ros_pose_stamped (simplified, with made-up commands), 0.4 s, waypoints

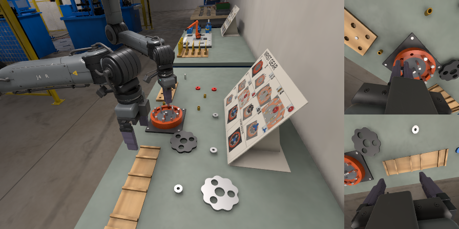R 270 -255 157, 0 0 -100, 0 -100 0, 94. L 288 62 79, 0 0 -100, 55 -84 0, 11. Base. Camera 465 -614 506, -19 78 -59, 98 18 -7
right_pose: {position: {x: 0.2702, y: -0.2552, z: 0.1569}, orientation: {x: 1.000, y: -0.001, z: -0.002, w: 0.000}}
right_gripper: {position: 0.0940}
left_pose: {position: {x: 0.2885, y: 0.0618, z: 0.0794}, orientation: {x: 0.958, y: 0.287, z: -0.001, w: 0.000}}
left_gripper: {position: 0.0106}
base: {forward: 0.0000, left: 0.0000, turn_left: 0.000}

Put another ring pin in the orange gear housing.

right_pose: {position: {x: 0.2702, y: -0.2552, z: 0.1569}, orientation: {x: 1.000, y: -0.001, z: -0.001, w: 0.000}}
left_pose: {position: {x: 0.2889, y: 0.0626, z: 0.0580}, orientation: {x: 0.958, y: 0.287, z: -0.001, w: 0.000}}
left_gripper: {position: 0.0000}
